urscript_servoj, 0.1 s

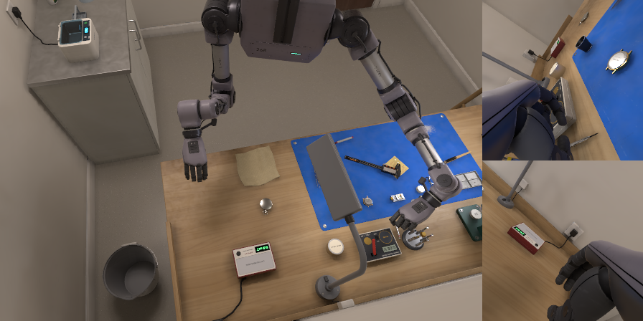R joints 6 -3 131 10 -87 -19, 484 -225 171, 26 0 -97, 91 34 24, 30, tips 15 24 124, 22 69 125, 5 69 125, -13 70 122, -33 71 109. L joints 23 45 60 89 -71 -98, 533 530 32, 37 -2 -93, -43 88 -19, 5, tips 15 -32 109, 22 -61 110, 5 -43 74, -11 -40 66, -27 -37 59. Torso joints 520. Base. Camera 965 -44 1178, -48 -4 -88, -13 99 2
servoj([0.0972, -0.0553, 2.2941, 0.1701, -1.5227, -0.3318]) # right
rq_move(175) # right
set_thumb([0.015, 0.024, 0.124]) # right
set_index([0.022, 0.069, 0.125]) # right
set_middle([0.005, 0.069, 0.125]) # right
set_ring([-0.013, 0.070, 0.122]) # right
set_little([-0.033, 0.071, 0.109]) # right
servoj([0.3928, 0.7834, 1.0470, 1.5505, -1.2416, -1.7052]) # left
rq_move(242) # left
set_thumb([0.015, -0.032, 0.109]) # left
set_index([0.022, -0.061, 0.110]) # left
set_middle([0.005, -0.043, 0.074]) # left
set_ring([-0.011, -0.040, 0.066]) # left
set_little([-0.027, -0.037, 0.059]) # left
set_torso([0.520])
set_base([0.000, 0.000, 0.0000])

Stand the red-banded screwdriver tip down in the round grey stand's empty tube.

set_index([0.023, 0.069, 0.126]) # right
servoj([0.3992, 0.7740, 1.0248, 1.5452, -1.2398, -1.7229]) # left
set_thumb([0.016, -0.032, 0.109]) # left
